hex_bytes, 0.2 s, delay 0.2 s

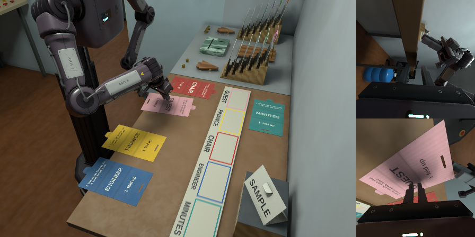R -54 753 1008, 26 91 33, -78 0 63, 10. L -155 781 1060, 36 0 -93, 0 -100 0, 30. Base. Camera 783, 0 66 75, 100 0 0

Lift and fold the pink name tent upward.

800800800800800800E8C8318067F28007D57FFB99800800800
